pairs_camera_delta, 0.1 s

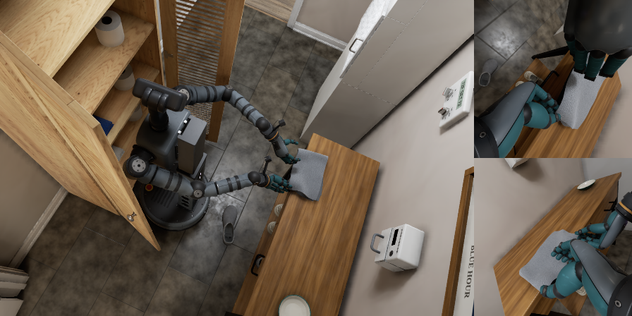R 287 -32 1690, 80 12 58, 4 97 -25, 67, tips 15 6 125, 21 88 126, 4 88 125, -13 89 121, -27 88 110. L 247 130 1686, 91 39 17, 10 20 -98, 2, tips 15 -35 126, 22 -53 126, 4 -52 127, -13 -48 123, -28 -49 109. Camera 2402, 13 -37 -92

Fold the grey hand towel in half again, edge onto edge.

R: position x=+1 y=+4 z=-5 rotation rx=-6.5 ry=-5.7 rz=-2.4 grip=+2 thumb thumb_x=+1 thumb_y=-1 thumb_z=+0 index index_x=+0 index_y=+2 index_z=+0 middle middle_x=+0 middle_y=+0 middle_z=+0 ring ring_x=+0 ring_y=+0 ring_z=+0 little little_x=-1 little_y=+4 little_z=-1 | L: position x=+0 y=+0 z=+0 grip=-2 thumb thumb_x=+2 thumb_y=-21 thumb_z=-7 index index_x=-2 index_y=+12 index_z=-5 middle middle_x=+0 middle_y=+6 middle_z=-3 ring ring_x=+0 ring_y=+0 ring_z=-1 little little_x=+0 little_y=+0 little_z=+0
